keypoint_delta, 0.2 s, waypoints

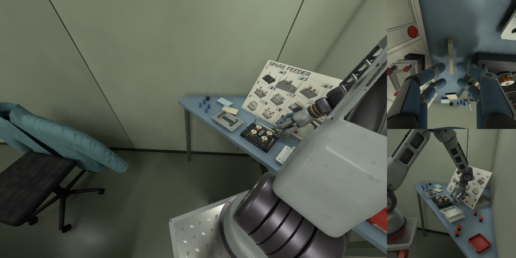R 449 480 468, -34 89 30, -66 0 -75, 21, tips 18 -19 146, 18 19 147, -18 19 147, -18 -19 147. Base. Camera 527, 0 73 69, 100 0 0

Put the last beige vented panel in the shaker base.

R501513499503501503498501496t500500500i500500500m500500500r500500500
